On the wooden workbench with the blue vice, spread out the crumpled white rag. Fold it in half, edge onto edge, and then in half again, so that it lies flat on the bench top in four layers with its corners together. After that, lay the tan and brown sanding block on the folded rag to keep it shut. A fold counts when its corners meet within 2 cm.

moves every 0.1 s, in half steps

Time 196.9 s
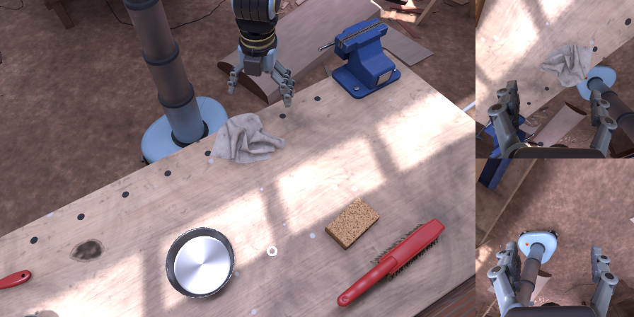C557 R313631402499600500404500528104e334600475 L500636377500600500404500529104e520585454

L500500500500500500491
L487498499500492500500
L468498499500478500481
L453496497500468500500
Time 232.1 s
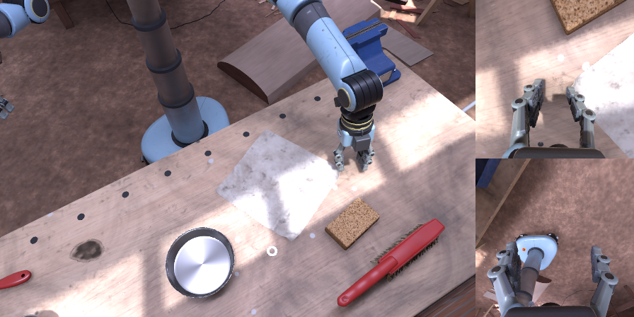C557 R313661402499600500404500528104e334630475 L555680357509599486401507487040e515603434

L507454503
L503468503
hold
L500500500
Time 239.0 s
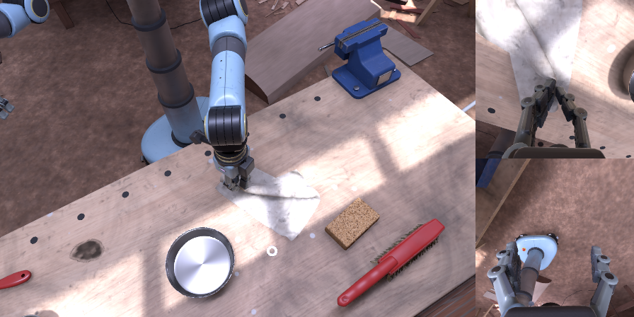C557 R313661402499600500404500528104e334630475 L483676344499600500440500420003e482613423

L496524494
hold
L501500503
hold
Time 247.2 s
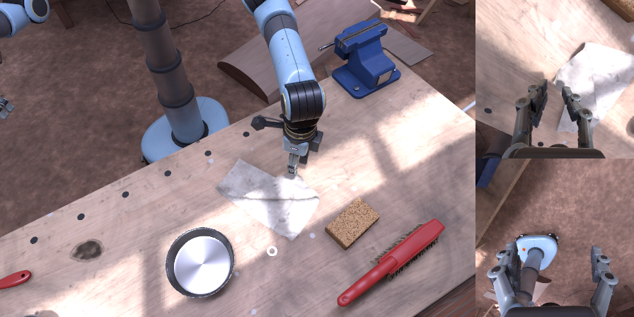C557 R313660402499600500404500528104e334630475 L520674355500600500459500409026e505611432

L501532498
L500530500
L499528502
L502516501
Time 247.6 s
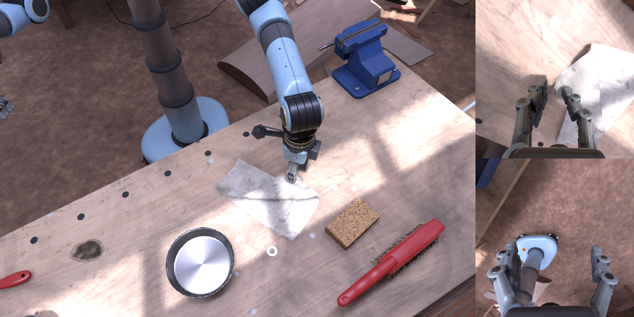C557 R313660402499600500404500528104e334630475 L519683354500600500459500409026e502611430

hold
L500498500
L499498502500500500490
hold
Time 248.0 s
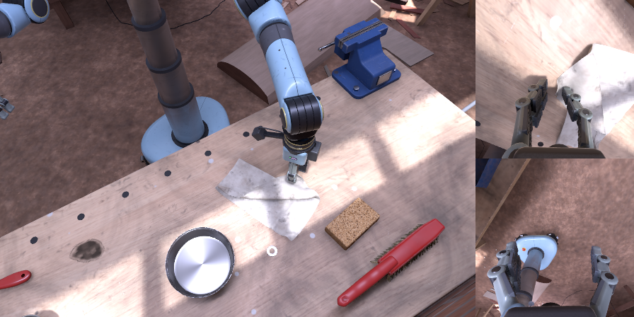C557 R313660402499600500404500528104e334630475 L520683354500600500458500409026e502611430

hold
hold
L500500500500500500484
hold
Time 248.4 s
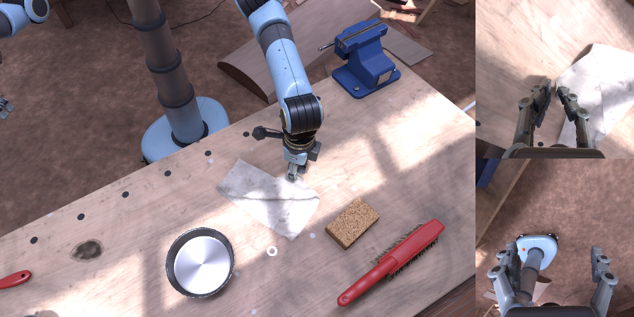C557 R313660402499600500404500528104e334630475 L520683354500600500458500409010e502611430

hold
hold
hold
hold
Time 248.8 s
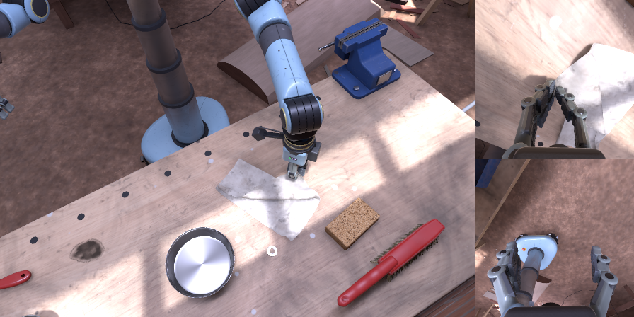C557 R313660402499600500404500528104e334630475 L520683354500600500458500409002e502611430

hold
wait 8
L491476496500498500500
L482454492498494499500
L476438485498492499500
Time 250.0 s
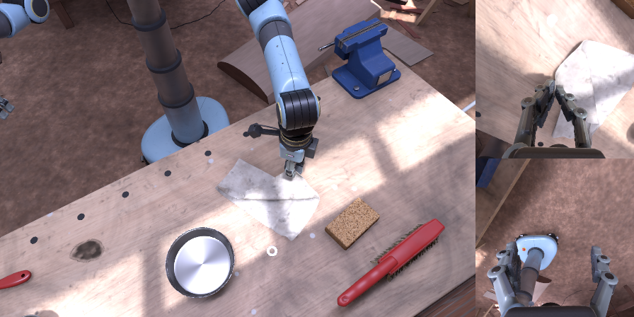C557 R313661402499600500404500528104e334630475 L517677353501600499461500408002e503611431

L475434478500490500500
L473434467502486501500
L472442455502480501500
L475454443498474499500
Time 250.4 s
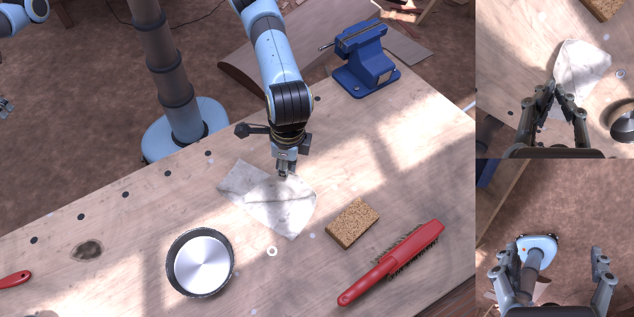C557 R313660402499600500404499528104e334630475 L511664345500600500473500404002e499606425

L480466435494470499500
L486482431488470497500
L493500431485472495500
L498514440477476497500
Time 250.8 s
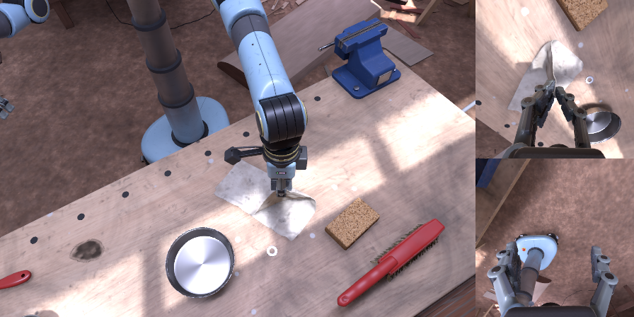C557 R313661402499600500404499528104e334630475 L509662330502600492493493401002e490592412

L503524447470480494500
L510536456468482493500
L514542463467486495500
L517546470469490495500
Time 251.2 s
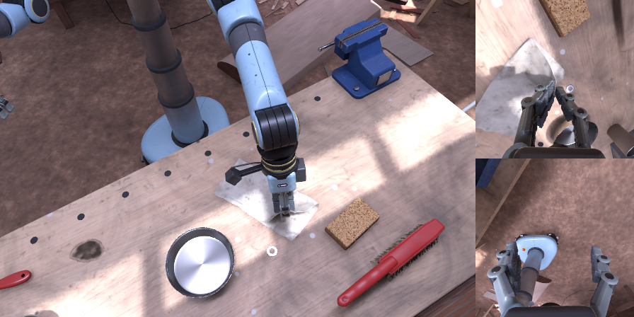C557 R313661402499600500404500528104e334630475 L510669322508596472504471404002e488595413

L518548479472492494500
L517546486476494494500
L515542487478496495500
L509526493486498496500
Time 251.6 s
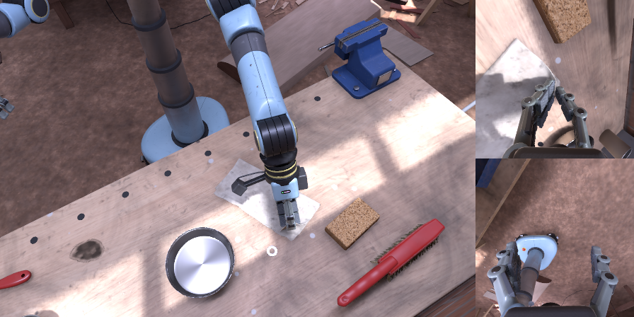C557 R313660402499600500404500528104e334630475 L513679318512590458507457410002e488600415

hold
hold
hold
hold
L500500500
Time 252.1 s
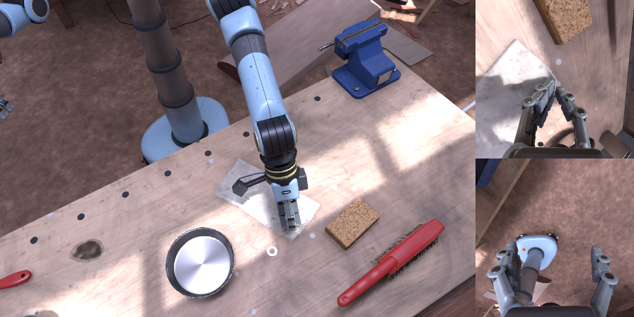C557 R313661402499600500404500528104e334630475 L514679318513589457507456411002e488601416

hold
hold
hold
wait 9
L502506501
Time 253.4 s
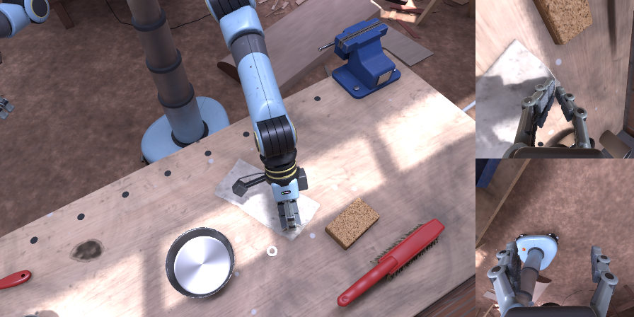C557 R313661402499600500404500528104e334630475 L514679318513589457506455411002e488601416

L500512500500500500526
L497508501
hold
hold
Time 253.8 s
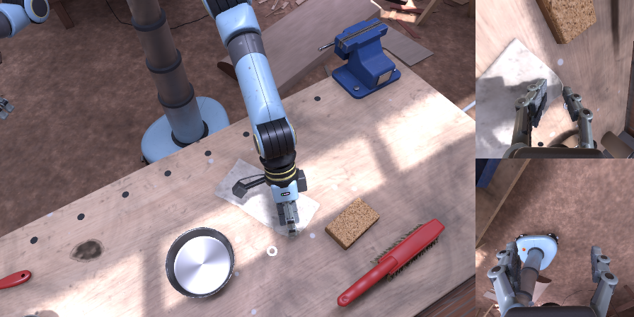C557 R313661402499600500404500528104e334630475 L513681318513589457506456411028e486596413

L502496501e503514508
L503476497e517540527
L501456498e523550536
L494450504503504499500
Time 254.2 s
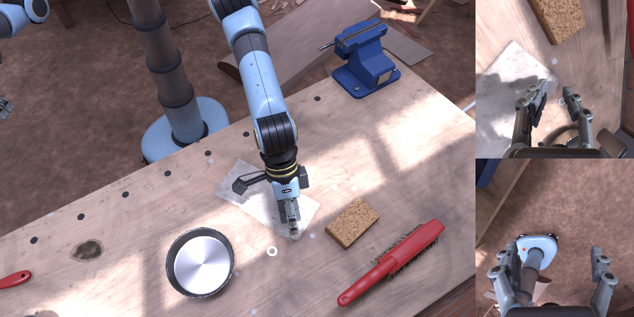C557 R313660402499600500404500528104e334630475 L514675318513589457506456410028e489602417

L488460512505512498500
L483474519512522498500
L482484522516528498500
L480488526519532497500
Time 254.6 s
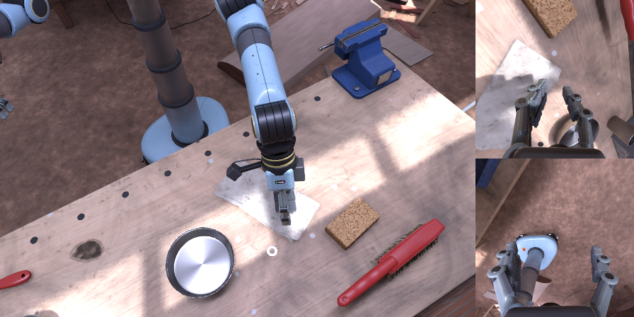C557 R313661402499600500404500528104e334630475 L510670322508593463491464407028e492606421

L478490530519532495500
L478492532519532495500
L476492531519532497500
L476492531519534497500
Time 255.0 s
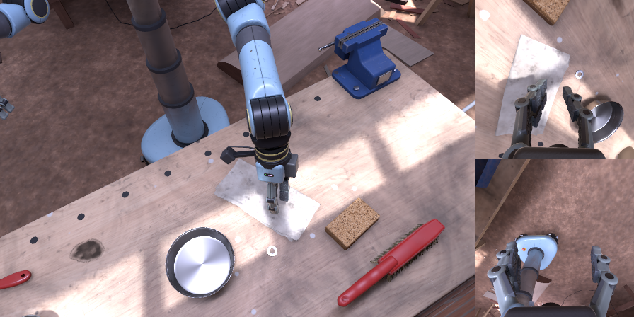C557 R313661402499600500404500528104e334630475 L505668328504597474468477408028e492607422

L476492531519534497500
L474494530519532497500
L474494530519532495500
L475494528517534496500
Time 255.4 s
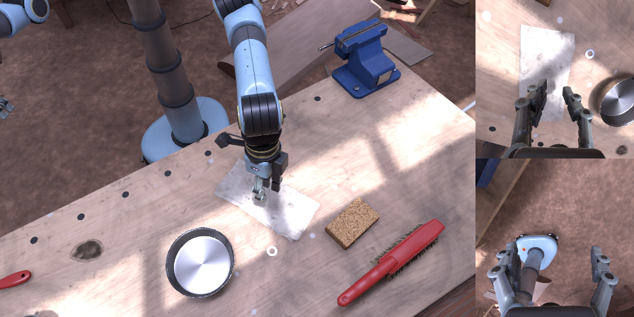C557 R313661402499600500404500528104e334630475 L500666334502599487446490417028e491608421

L479496524514534497500
L482498521510534498500
L482498516505536498500
L482498516503536499500
